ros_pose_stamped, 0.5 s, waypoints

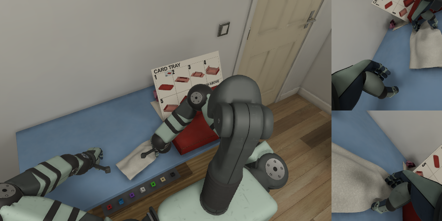R 494 -44 14, 6 -1 -100, 97 -22 6, 62, tips 13 2 105, 17 77 106, 4 77 105, -11 78 102. L 486 218 99, 7 -3 -100, -90 43 -7, 35, tips 13 -16 104, 17 -63 105, 3 -64 105, -10 -64 102. Base. Camera -85 207 911, 62 -33 -71, -47 -88 0
right_pose: {position: {x: 0.4943, y: -0.0436, z: 0.0140}, orientation: {x: 0.780, y: 0.625, z: 0.019, w: 0.021}}
right_gripper: {position: 0.0623}
right_thumb: {thumb_x: 0.0127, thumb_y: 0.0023, thumb_z: 0.1046}
right_index: {index_x: 0.0173, index_y: 0.0772, index_z: 0.1057}
right_middle: {middle_x: 0.0038, middle_y: 0.0771, middle_z: 0.1048}
right_ring: {ring_x: -0.0109, ring_y: 0.0782, ring_z: 0.1025}
left_pose: {position: {x: 0.4865, y: 0.2177, z: 0.0988}, orientation: {x: -0.533, y: 0.845, z: -0.030, w: 0.021}}
left_gripper: {position: 0.0349}
left_thumb: {thumb_x: 0.0125, thumb_y: -0.0156, thumb_z: 0.1045}
left_index: {index_x: 0.0174, index_y: -0.0628, index_z: 0.1052}
left_middle: {middle_x: 0.0031, middle_y: -0.0635, middle_z: 0.1050}
left_ring: {ring_x: -0.0104, ring_y: -0.0637, ring_z: 0.1023}
base: {forward: 0.0000, left: 0.0000, turn_left: 0.000}

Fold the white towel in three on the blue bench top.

right_pose: {position: {x: 0.4900, y: -0.0435, z: 0.0111}, orientation: {x: 0.780, y: 0.626, z: 0.016, w: 0.019}}
right_gripper: {position: 0.0806}
right_thumb: {thumb_x: 0.0125, thumb_y: -0.0102, thumb_z: 0.1035}
right_index: {index_x: 0.0183, index_y: 0.0876, index_z: 0.1044}
right_middle: {middle_x: 0.0031, middle_y: 0.0878, middle_z: 0.1053}
right_ring: {ring_x: -0.0109, ring_y: 0.0839, ring_z: 0.1025}
left_pose: {position: {x: 0.4875, y: 0.2175, z: 0.0985}, orientation: {x: -0.533, y: 0.845, z: -0.029, w: 0.021}}
left_thumb: {thumb_x: 0.0125, thumb_y: -0.0154, thumb_z: 0.1053}
left_index: {index_x: 0.0174, index_y: -0.0632, index_z: 0.1048}
left_middle: {middle_x: 0.0031, middle_y: -0.0636, middle_z: 0.1050}
left_ring: {ring_x: -0.0104, ring_y: -0.0639, ring_z: 0.1023}
